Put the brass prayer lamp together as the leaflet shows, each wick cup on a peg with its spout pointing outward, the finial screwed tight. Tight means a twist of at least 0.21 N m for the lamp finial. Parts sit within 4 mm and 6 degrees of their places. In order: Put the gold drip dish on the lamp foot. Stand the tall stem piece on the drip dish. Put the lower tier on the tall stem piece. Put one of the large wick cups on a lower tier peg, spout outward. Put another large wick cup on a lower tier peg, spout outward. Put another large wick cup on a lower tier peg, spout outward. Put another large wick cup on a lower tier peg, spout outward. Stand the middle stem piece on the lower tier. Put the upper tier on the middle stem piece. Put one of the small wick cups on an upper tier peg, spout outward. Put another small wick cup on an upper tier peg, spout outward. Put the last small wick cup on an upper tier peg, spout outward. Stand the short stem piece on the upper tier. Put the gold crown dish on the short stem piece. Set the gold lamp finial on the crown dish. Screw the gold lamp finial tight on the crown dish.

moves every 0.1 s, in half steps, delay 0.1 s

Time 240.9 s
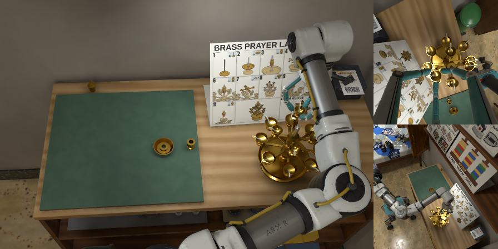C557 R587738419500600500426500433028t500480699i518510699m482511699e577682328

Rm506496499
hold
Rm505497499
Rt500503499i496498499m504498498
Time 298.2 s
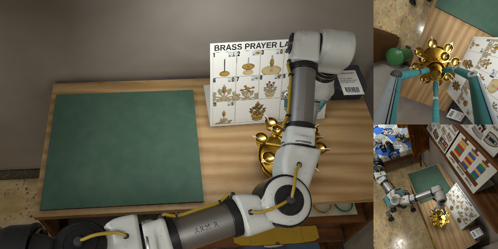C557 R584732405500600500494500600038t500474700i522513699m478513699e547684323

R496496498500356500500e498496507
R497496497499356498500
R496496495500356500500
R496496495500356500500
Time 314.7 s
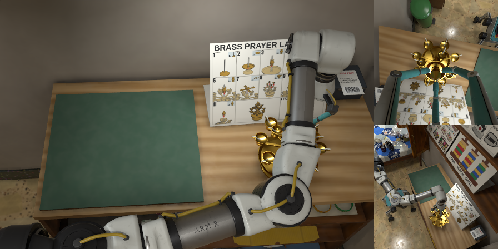C557 R584733405500600500401500517038t500474699i522513699m478513699e547683323

R497496497500352500500
R497496497500352500500
R496498495500360500500
R497498497500398500500
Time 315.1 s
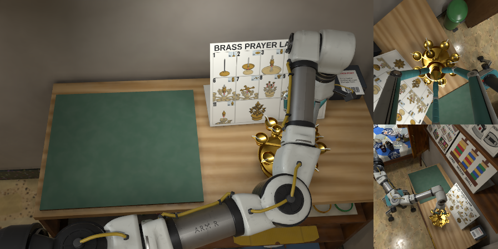C557 R584733405500600500419500441038t500474699i522513699m478513699e547684323

R497496497500440500500
R497496497
Rt500502500i498499500m501499500
Rt500504500i496498500m503498500
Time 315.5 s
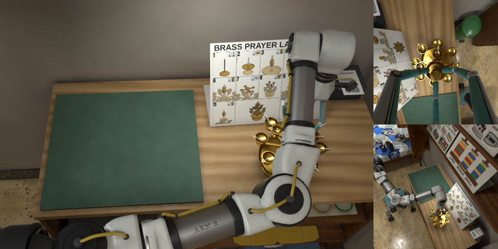C557 R584733405500600500445500416038t500474699i522513699m478513699e547684323

Rt500504500
Rt500504500i496498500m503498500
Rt500504500i496498500m503498500
Rt500504500m503499500
Rt500499500i501500500m503499501
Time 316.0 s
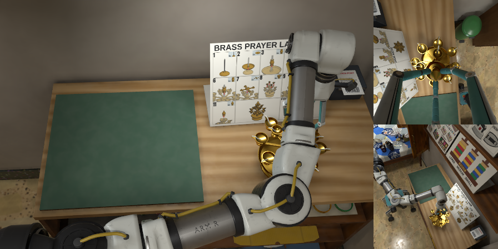C557 R584733405500600500445500416028t500480700i517510700m482510699e547684323

Rt500506498i492495497m507496498
R496500498502508499500t500513495i483490493m515491494
R497500497502544499500i484491494m514492494
R497498497502588499500
R497498497500622500500t500511497i484491495e498496507
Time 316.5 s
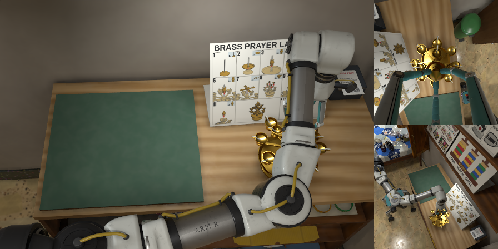C557 R584733405500600500437500423024t500481698i516509699m484509699e547684323

R497498497500640500500
R497498497500644500500
R496498495500646500500
R496498495502648499500m513491495
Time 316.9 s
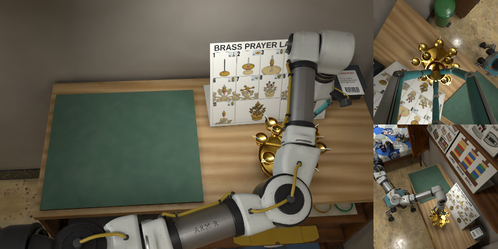C557 R584733405500600500401500485024t500481698i516509699m484510699e547683323

R495498497502648499500
R497498497502648499500m513492495
R497498497500648500500t500513496i483490494m516491494
R497498497500648500500t500512497i485492495m514492495
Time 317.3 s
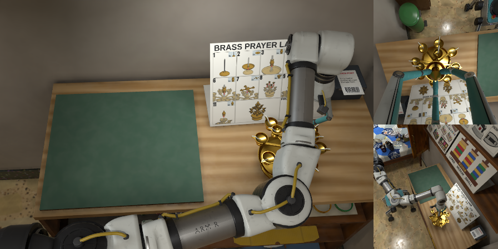C557 R584733405501600500421500561024t500481699i516509699m484509699e547684323

R497496497500648500500t500511497
R497496497502646499500t500513496i483490493m516490494
R497498497502646499500t500511497i485491495m513492495e499498506
R496498498500646500500
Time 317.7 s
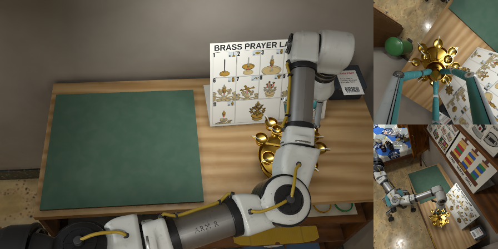C557 R584733405500600500488500599024t500481699i516509699m484509699e547684323

R497496497500648500500
R497496497500648500500
R495496497502648499500
R496496495502648499500
